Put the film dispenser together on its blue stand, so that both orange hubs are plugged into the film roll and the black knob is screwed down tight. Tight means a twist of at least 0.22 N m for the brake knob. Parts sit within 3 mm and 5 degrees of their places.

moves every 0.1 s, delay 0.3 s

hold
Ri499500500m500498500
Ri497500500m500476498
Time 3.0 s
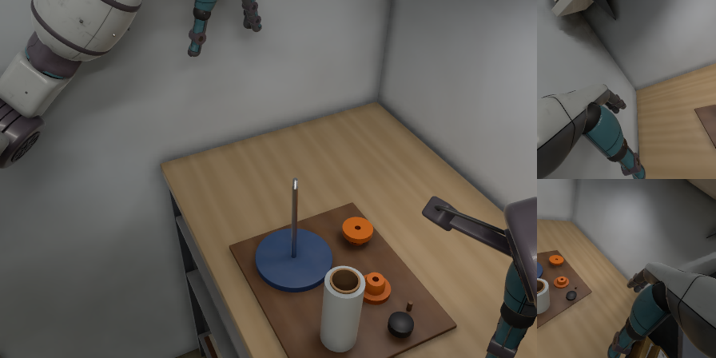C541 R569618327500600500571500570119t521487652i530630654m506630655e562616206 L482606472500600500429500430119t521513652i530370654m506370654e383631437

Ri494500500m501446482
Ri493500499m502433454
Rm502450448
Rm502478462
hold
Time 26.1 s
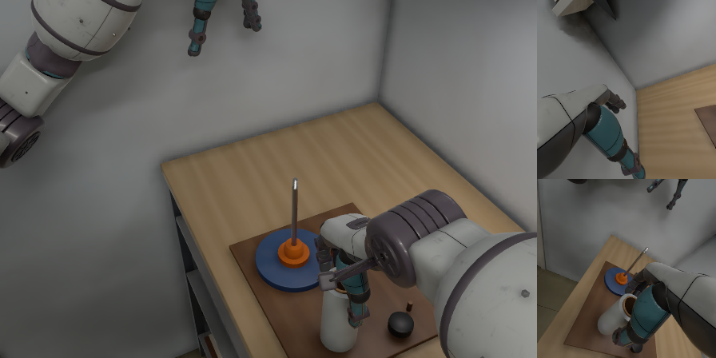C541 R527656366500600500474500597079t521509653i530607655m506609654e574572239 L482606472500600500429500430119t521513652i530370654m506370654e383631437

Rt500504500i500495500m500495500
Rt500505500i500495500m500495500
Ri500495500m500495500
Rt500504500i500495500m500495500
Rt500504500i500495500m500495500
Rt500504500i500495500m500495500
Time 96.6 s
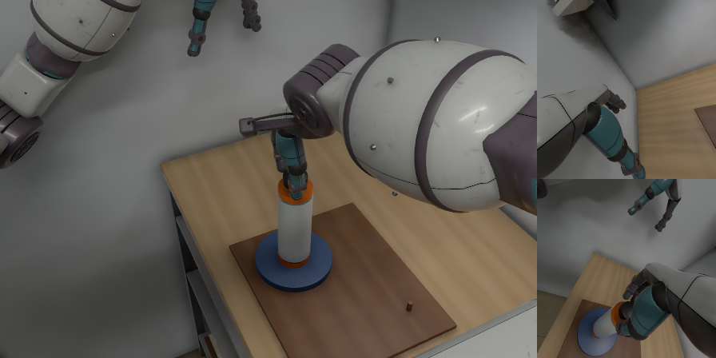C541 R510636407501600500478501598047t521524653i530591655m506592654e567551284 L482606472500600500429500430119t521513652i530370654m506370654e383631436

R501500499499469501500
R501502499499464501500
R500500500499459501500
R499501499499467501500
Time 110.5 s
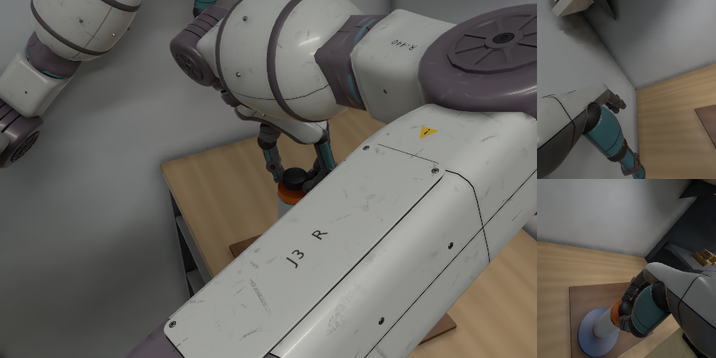C541 R511637408501600500596499470029t519533653i530581654m506583654e545552325 L482606472500600500429500430119t521513652i530370654m506370654e383630437

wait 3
R501499500t505520495i499489497m500493498
R501499500500500501500t501503500i500498500m500499500
R501499500500499501500t500499500i500501500m500501500
R500499500500497501500
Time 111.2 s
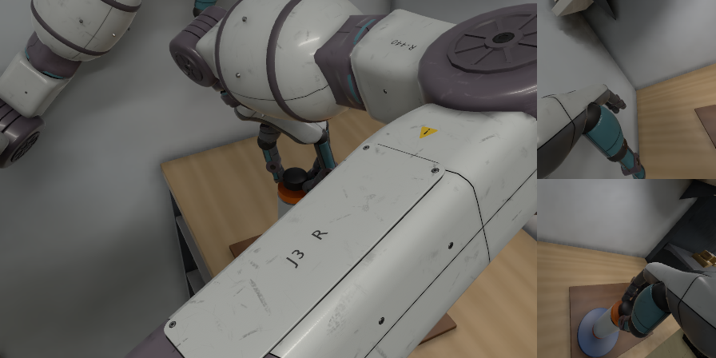C541 R511637408501600500596499471029t520533653i530581654m506583654e545552325 L482606472500600500429500430119t521513652i530370654m506370654e383630437

R500499500500492500500i500501500m500501500
R500499500500484500500t501500500i500501500m500501500
R499499500500468500500t501497500i500504500m500504500e513490479
R499499500500453501500t501493500i500507500m500507500
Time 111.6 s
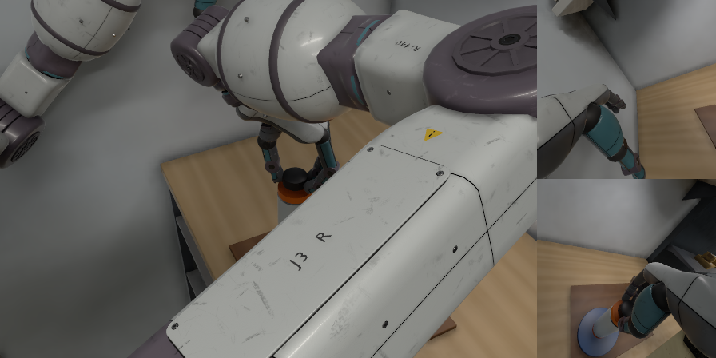C541 R512637408500600500597500475033t519530653i531583654m506585654e545552324 L482606472500600500429500430119t521513652i530370654m506370654e383630437

R499499498500445501500t501493499m500505500e528492455
R499501497501443501500t501496500i499504500
R499500498501444501500t501500500i499502500e530502447
R499499499501448501500
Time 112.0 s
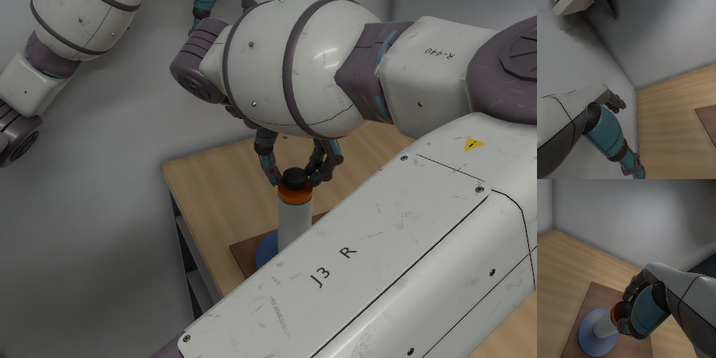C541 R511636409500600499597500526043t520526653i531588654m506590654e550548317 L481606473500600500429500430119t521513652i530370654m506370654e383630437

R499498499502465501500
hold
hold
R500501501500500501500
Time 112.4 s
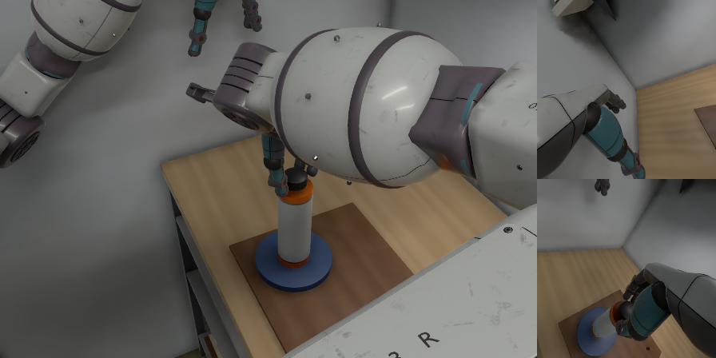C541 R511636408501600499549500587046t521524653i530591654m506591654e563550294 L482606472500600500429500430119t521513652i530370654m506370654e383630437

hold
R500500500
hold
hold
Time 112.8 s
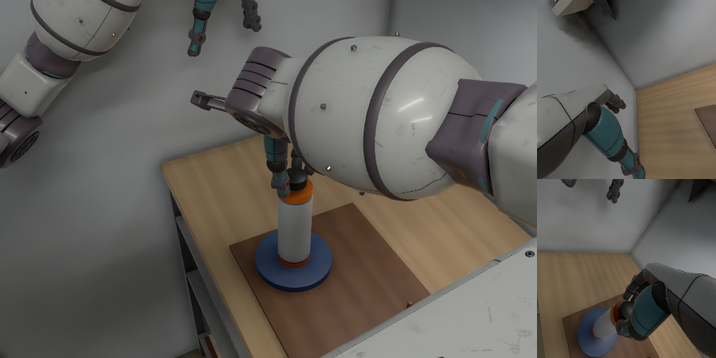C541 R510636408500600500547500588046t521525653i530591654m506591654e563551293 L481606473500600500429500430119t521513652i530370654m506370654e383630437

hold
R500500499
hold
R500499500
hold
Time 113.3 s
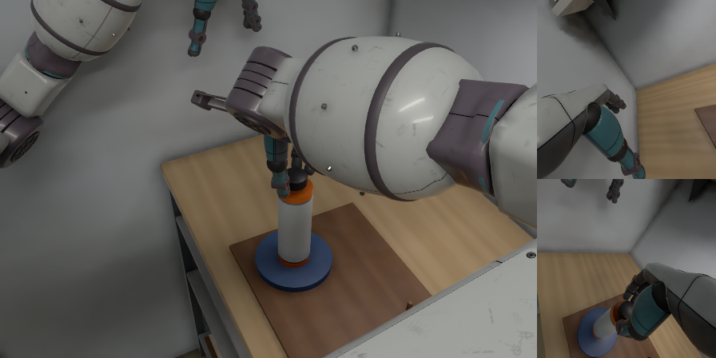C541 R510636408500600500547500588046t521525653i530591654m506591654e563551293 L482606472500600500429500430119t521513652i530370654m506370654e383630437

hold
R500500500500501500500t500503500i500498500m500497500
R500500500500502500500t500507500i500495500m500494500
R500501500500503500500t500510500i500491500m500491500
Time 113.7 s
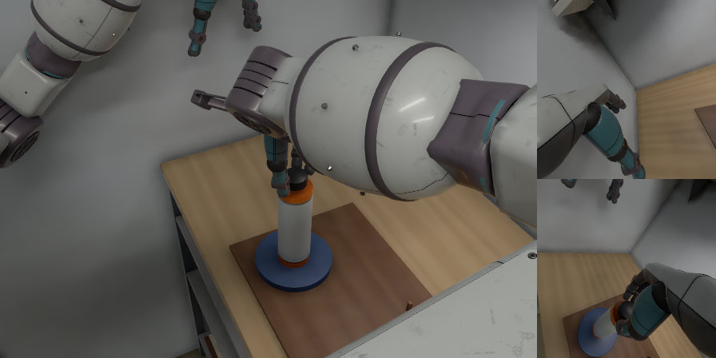C541 R510636408500600500547500588046t521525653i530591654m506591654e564551293 L482606472500600500429500430119t521513652i530370654m506370654e383630437

R500501500500504500500t500511500i500490500m500490500e497496504
R500500500500508500500t500502500i500501500m500501500
R500500500500513500500t501513496i500495498m500499498
R501500501500517500500t503526491i500487495m500494496
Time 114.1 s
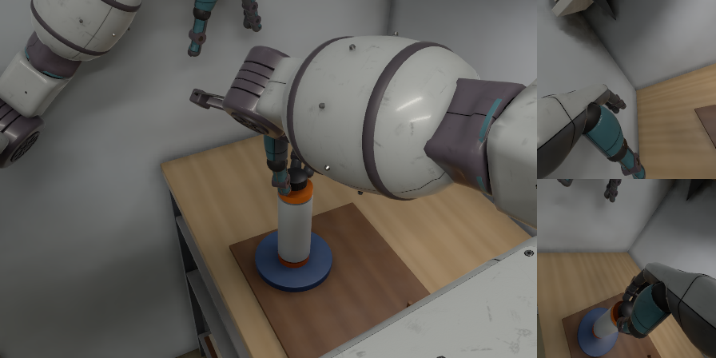C541 R510636407500600500550500587034t521530653i530584654m506584654e563551293 L482606472500600500429500430119t521513652i530370654m506370654e383630437

R501500501500519499500t504530489i500482494m500490496
R501499502500519499500t505528491i499484495e490494518
R502499502500519499500t506530491i499482495m501488497
R502499501500520499500t508530491
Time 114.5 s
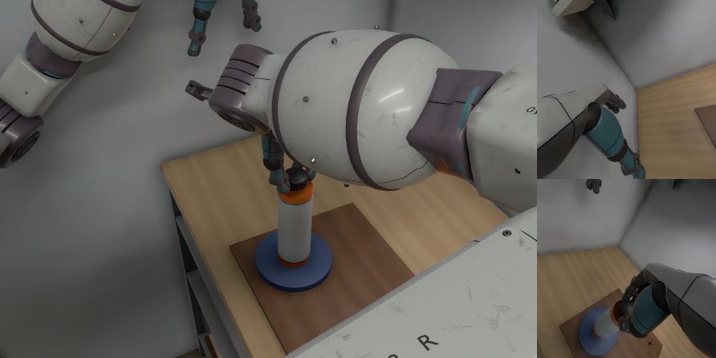C541 R510636407499600500568500573029t519534652i531583653m506585653e561550299 L482606472500600500429500430119t521513652i530370654m506370654e383631437

R502499500500519500500
R502499500500514500500t509530490e491496513
R502499500499510499500
R502499499499508499500t511531490i498485495
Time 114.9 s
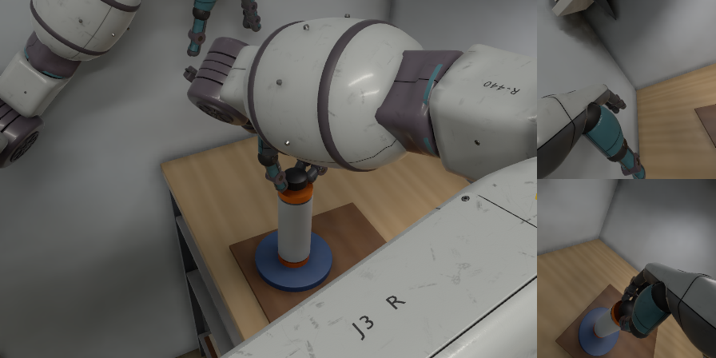C541 R510636408500600501585500553029t517534652i531581653m506584654e557549306 L481606473500600500429500430119t521513652i530370654m506370654e383630437

R501499499500507500500
R501499499500507500500
R501500499500498500500
Rt512531490i498484495m500488496
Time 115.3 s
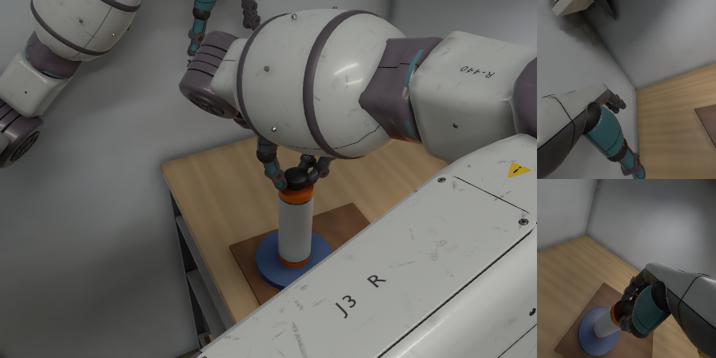C541 R511636408500600500590500543028t517534652i531581653m506584654e555548309 L481606473500600500429500430119t521513652i530370654m506370654e383630437

hold
R500500500
R500500500
Rt506518496i499491498m500494498
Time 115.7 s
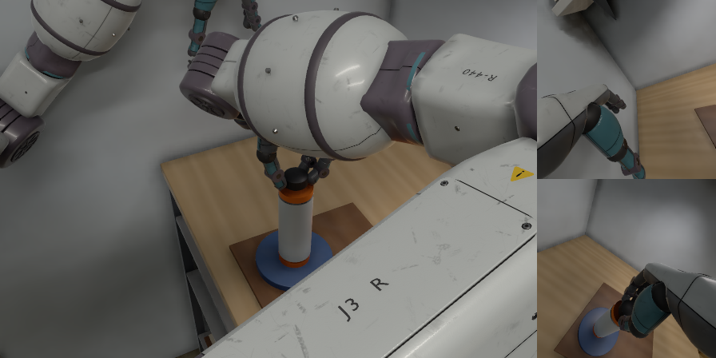C541 R511636408500600500589500545028t519534652i530581654m506584654e555548309 L482606472500600500429500430119t521513652i530370654m506370654e383630437

R500499499t501502500i500499500m500499500
Rt500499500i500501500m500501500
hold
Rt500500499i500501500m500501500
Rt500499500
R500495500t500496500i500504500m500504500
R501486500t501491500i499510500m500509500
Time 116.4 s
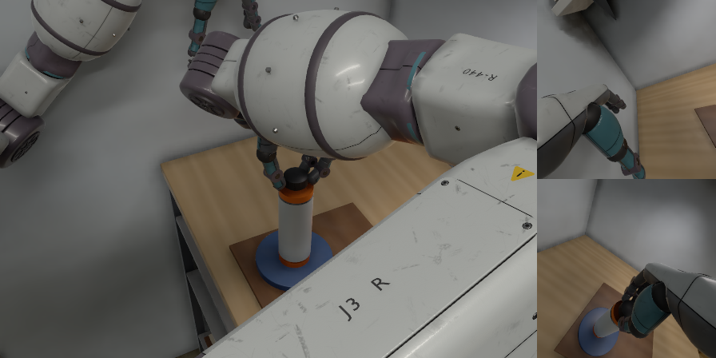C541 R511636408500600500590500544033t519531653i531584654m506586654e555548309 L482606473500600500429500430119t521513652i530370654m506370654e383630437

R500474496t502489501i499515500m500513500e499485492
R499464489t502488500i499514500m500512500e499477486
R497463477t501489500i500512500m500510500e503476477
R496471462t501489500i500510500m500509500e507480470
R495483454t500491500i500508500m500508500
